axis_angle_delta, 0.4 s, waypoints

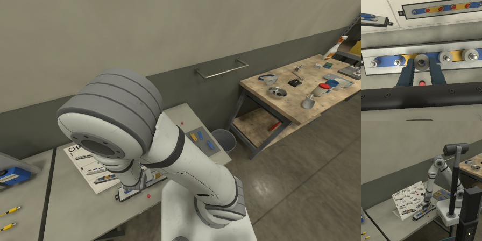R 198 326 937, 25 11 -96, 38 -92 0, 26. Base. Camera 0 144 1635, 64 -5 -77, -8 -100 0

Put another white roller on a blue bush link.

position: 0.0 0.0 -1.1; gripper: 2.0
base: 0.0 0.0 0.0
